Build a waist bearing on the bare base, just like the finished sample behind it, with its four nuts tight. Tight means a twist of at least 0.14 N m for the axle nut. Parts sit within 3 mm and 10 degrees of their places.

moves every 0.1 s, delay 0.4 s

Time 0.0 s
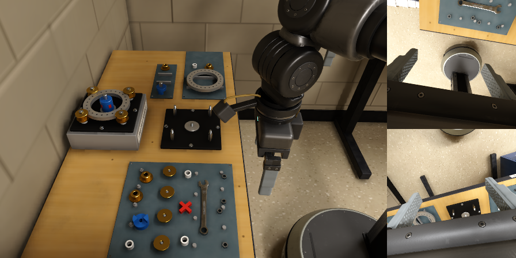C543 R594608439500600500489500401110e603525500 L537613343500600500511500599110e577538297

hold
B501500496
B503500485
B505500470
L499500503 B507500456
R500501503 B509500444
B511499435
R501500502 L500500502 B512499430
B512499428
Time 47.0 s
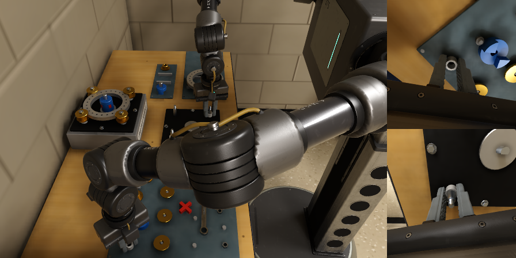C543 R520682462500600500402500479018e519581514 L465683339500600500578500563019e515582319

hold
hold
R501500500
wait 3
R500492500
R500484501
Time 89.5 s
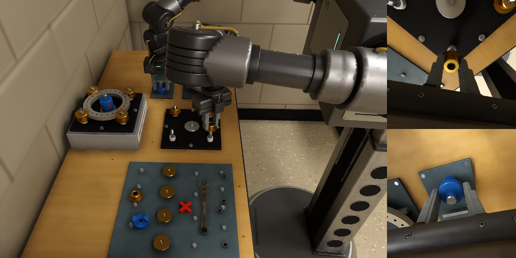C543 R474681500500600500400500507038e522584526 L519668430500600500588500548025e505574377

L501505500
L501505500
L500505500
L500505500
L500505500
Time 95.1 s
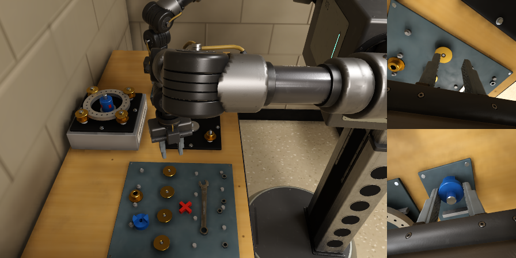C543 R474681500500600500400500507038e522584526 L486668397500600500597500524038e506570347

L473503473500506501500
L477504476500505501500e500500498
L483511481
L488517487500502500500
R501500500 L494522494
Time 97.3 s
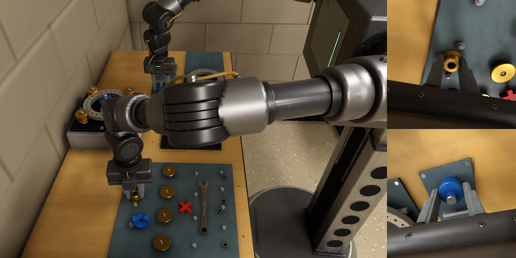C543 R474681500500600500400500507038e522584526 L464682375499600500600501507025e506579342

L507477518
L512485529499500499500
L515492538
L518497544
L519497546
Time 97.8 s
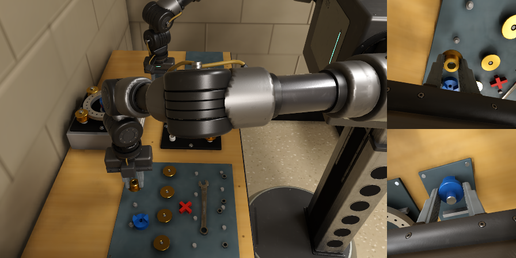C543 R474681500500600500400500507038e522584526 L466670378499600500600501507025e507571341

L519497546
L519497546
L518497545e498499531
L517498543501500500500
L515498538
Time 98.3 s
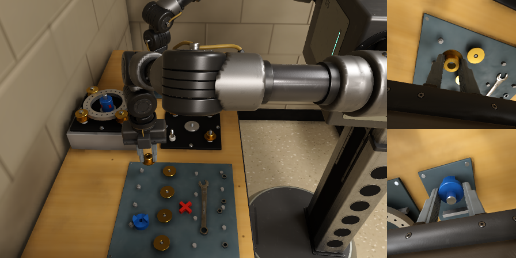C543 R474681500500600500400500507038e522584526 L475667400500600499600500507025e504571354

L514498533
L512499528
L511500525
L509503522e502501521
L506506518
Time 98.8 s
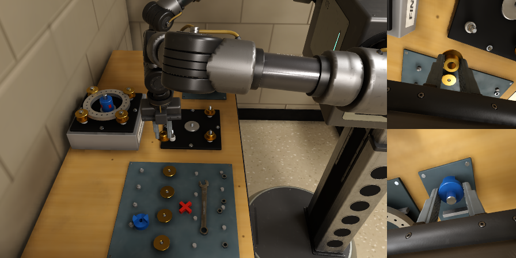C543 R474681500500600500400500507038e522584526 L484666421500600500600500507025e504571369

L503505510
hold
hold
hold
hold
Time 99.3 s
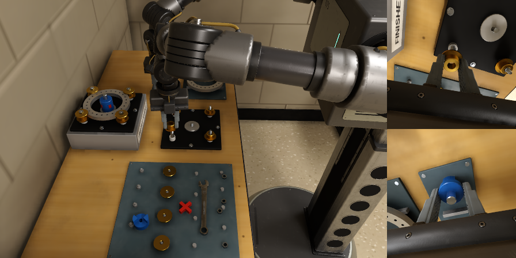C543 R474681500500600500400500507038e522584526 L488668431500600500600500507025e505573378

hold
L501500501
L501501501
L501503500
L500504500
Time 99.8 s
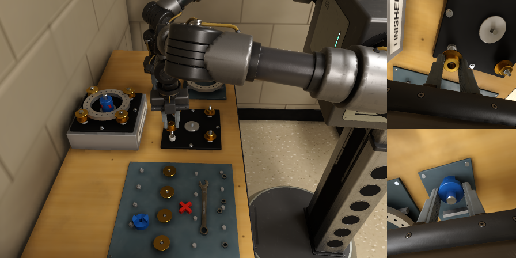C543 R474681500500600500400500507038e522584526 L488668431500600500600500507025e505573378

L500505500
L500505501
L500506500
L500506500
L501506500
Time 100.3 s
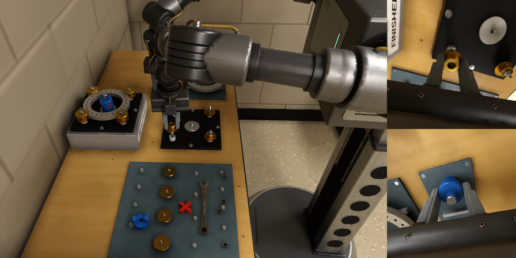C543 R474681500500600500400500507038e522584526 L488670431500600500600500507025e505574379

L501505500
L501505500
L500505500
L500506499
L500506500
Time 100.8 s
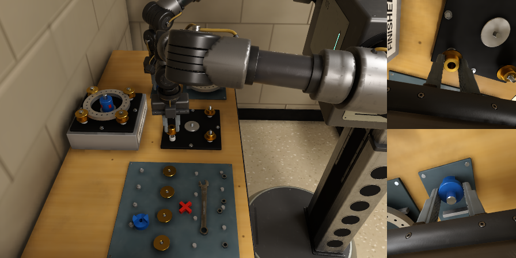C543 R474681500500600500400500507038e522584526 L488673432500600500600500507025e505576379

L500506500
L500506500
L500505500
L500505500
L500504500
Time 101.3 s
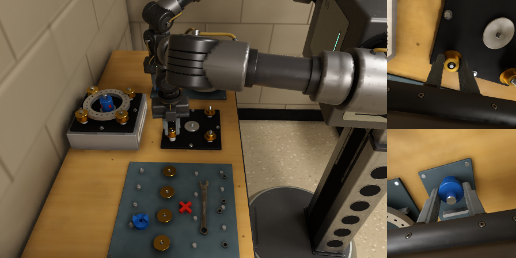C543 R474681500500600500400500507038e522584526 L488676431500600500600500507025e505579379

L500503500
hold
hold
L500500500
hold
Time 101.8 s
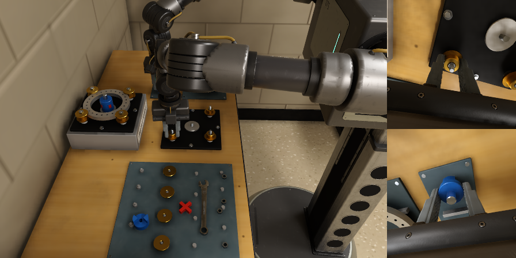C543 R474681500500600500400500507038e522584526 L488678431500600500600500507025e505580380

hold
hold
L500500500500500500515
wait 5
L501493500
L501486501
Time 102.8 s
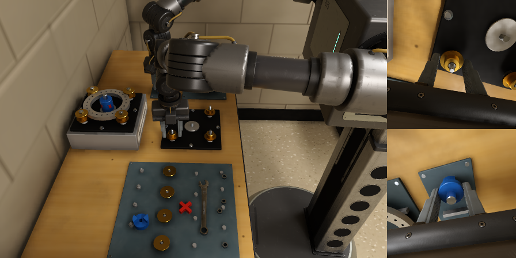C543 R474681500500600500400500507038e522584526 L488678431500600500600500507040e505580380

L500480500
L500479498
L499480491
L497483483500500500504
L495490474500504500500
L493496468500509500500
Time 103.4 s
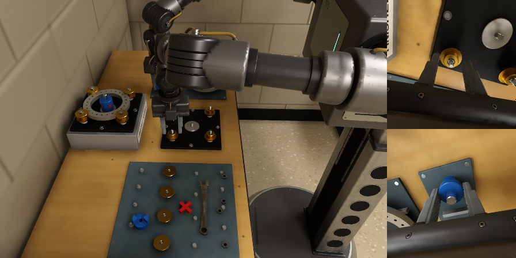C543 R474681500500600500400500507038e522584526 L488672431500600500600500507040e505576378

L492500463499512500500
L491501460499514500503e501492469
L490501457500515500500
L491500455500516499503
L490500452500516500500
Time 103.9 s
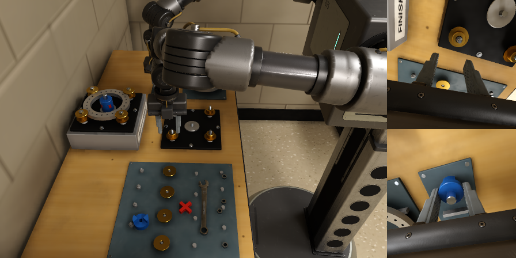C543 R474681500500600500400500507038e522584526 L485667420499600500600501499044e504571366

L490501451500517500503e506492465
L489501450500517500500
L490501451500517500500
L490502451500516500500
L491501453500516500500
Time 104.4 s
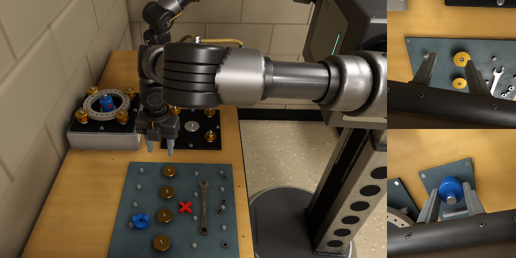C543 R474681500500600500400500507038e523584526 L480667397500600500596500471053e506568347

L491501456500515500500e510504471
L492501459499514500504
L492503463499510500500e508510477
L493506468500505501500
L495515477500502500497
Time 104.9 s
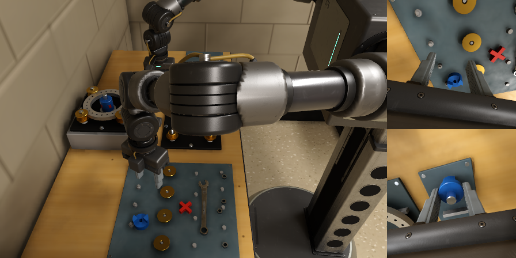C543 R474681500500600500400500507038e522584526 L475668372500600500583500444053e511567331

L498522487
R500500500 L499524495
L500523499
L500521500
L500519500
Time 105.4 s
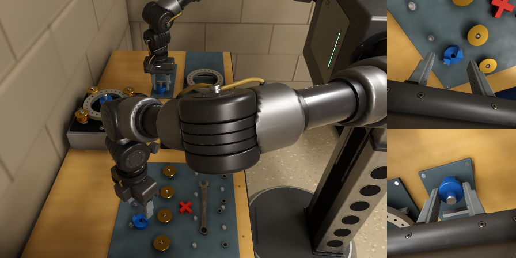C543 R474681500500600500400500507038e522584526 L471672356500600500575500434056e513573323

L500511500
hold
hold
L501500500500500501460
L500500500500500501460
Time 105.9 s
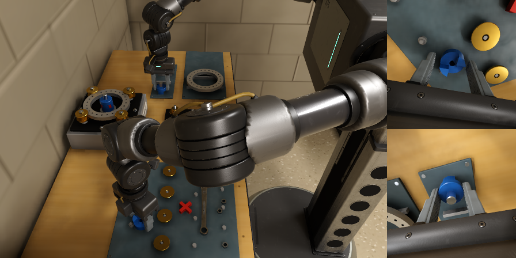C543 R474681500500600500400500507038e522584526 L471683355500600500575500434054e512580325

L500500500500500500460
L500500500500500500460
L500500500500500500490
L500500500500500500490
L500500500500500500490
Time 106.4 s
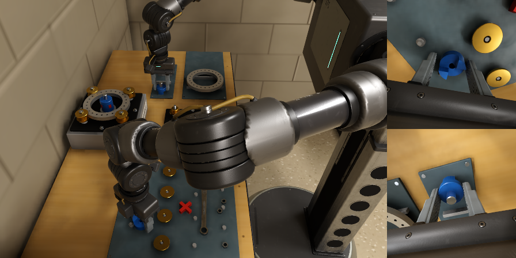C543 R474681500500600500400500507038e522584526 L471684355499600500575500434039e512580324

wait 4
L500493500
L500487500
L500483500
L501482500
L501481501
L501480502
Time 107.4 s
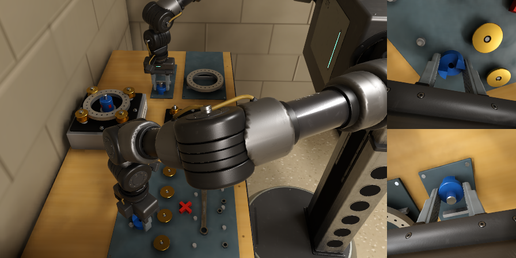C543 R474681500500600500400500507038e522584526 L471682355500600500575500434039e512578324

L503481505500498499500
L504482510500496500500
L506487516500493500500
L508493522500490500500
L510497526500488499500
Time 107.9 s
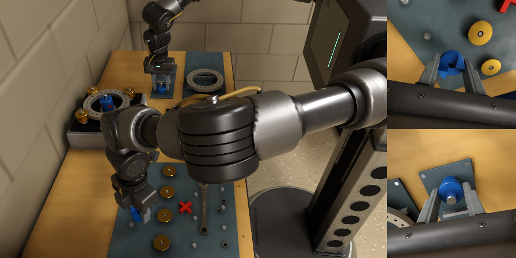C543 R474681500500600500400500507038e522584526 L471673356499600500575500434039e513572322

L510498528500486500500
L510499530500485500500e494500516
L511499532500484500500
L512499534500484499500
L512498535500483500500
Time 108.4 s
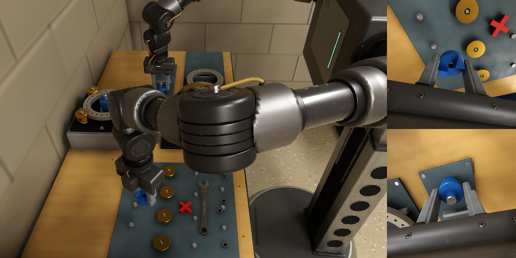C543 R474681500500600500400500507038e522584526 L475668366500600500585500447039e512571326

L514500536500482500500
L514499537501482500500
L514499538501481500500
L514499538500481500500e492502528
L514499539500481500500e493499532
